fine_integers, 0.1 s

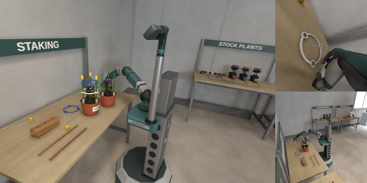R 755 -346 756, 3 -42 -91, 100 5 0, 20, tips 17 22 106, 17 71 108, 6 44 74. Base. Camera -343 1072 1461, 39 -84 -38, -89 -45 9
75510,-34592,75578,19278,20269,-4155,2017,1683,2212,10643,1727,7088,10772,625,4369,7402,0,0,0

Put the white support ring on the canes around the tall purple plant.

76891,-34000,74779,18792,20461,-4251,2001,1677,2224,10630,1726,7105,10779,627,4337,7406,-1,0,3
